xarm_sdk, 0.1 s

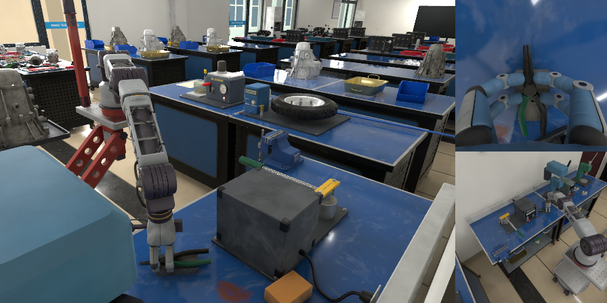R -126 -706 840, 0 0 -100, 64 77 0, 11, tips 18 -16 129, 18 11 130, -18 21 130, -18 -22 130. Camera -492 -1247 1456, 68 60 -41, 67 -74 2
arm.set_servo_cartesian([-126.4, -705.5, 839.6, 180.0, -0.1, 140.0])
arm.set_gripper_position(74)
arm.move_thumb(18.0, -16.1, 129.4)
arm.move_index(18.4, 10.9, 129.6)
arm.move_middle(-18.4, 20.8, 130.0)
arm.move_ring(-18.4, -22.0, 129.9)

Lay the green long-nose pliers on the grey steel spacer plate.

arm.set_servo_cartesian([-126.4, -705.7, 840.2, 180.2, 0.0, 139.9])
arm.set_gripper_position(0)
arm.move_thumb(18.0, -13.1, 128.3)
arm.move_index(18.4, 4.9, 126.6)
arm.move_middle(-18.4, 13.8, 127.0)
arm.move_ring(-18.4, -15.0, 126.9)
